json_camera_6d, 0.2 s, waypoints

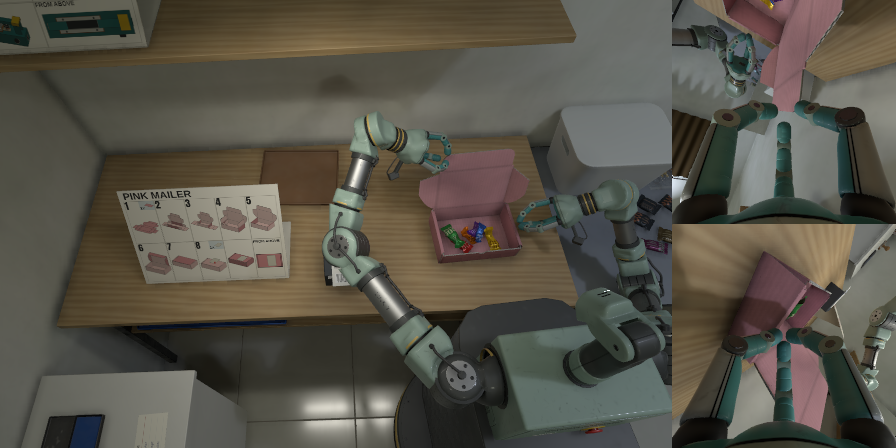R 532 -2 1253, -83 31 47, -56 -33 -76, 6, tips 0 -11 146, 10 6 147, -9 5 147. L 281 -174 1156, 84 18 52, -51 -8 86, 21, tips 0 22 145, 14 -9 144, -14 -8 144. Base. Camera 1192, -4 -50 -86
{"right": {"position": [0.532, -0.002, 1.253], "rotation": [0.084, 0.893, -0.442, -0.556, -0.326, -0.765], "gripper": 0.006, "thumb": [0.000, -0.011, 0.146], "index": [0.010, 0.006, 0.147], "middle": [-0.009, 0.005, 0.147]}, "left": {"position": [0.281, -0.174, 1.156], "rotation": [-0.198, 0.980, -0.028, -0.512, -0.079, 0.855], "gripper": 0.021, "thumb": [0.000, 0.022, 0.145], "index": [0.014, -0.009, 0.144], "middle": [-0.014, -0.008, 0.144]}, "base": [0.000, 0.000, 0.000]}

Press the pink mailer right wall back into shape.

{"right": {"position": [0.534, -0.001, 1.253], "rotation": [0.084, 0.893, -0.442, -0.556, -0.326, -0.765], "gripper": 0.006, "thumb": [0.000, -0.012, 0.147], "index": [0.009, 0.006, 0.147], "middle": [-0.010, 0.005, 0.147]}, "left": {"position": [0.281, -0.174, 1.156], "rotation": [-0.198, 0.980, -0.028, -0.512, -0.079, 0.855], "gripper": 0.032, "thumb": [0.000, 0.024, 0.147], "index": [0.021, -0.012, 0.146], "middle": [-0.021, -0.012, 0.146]}, "base": [0.000, 0.000, 0.000]}
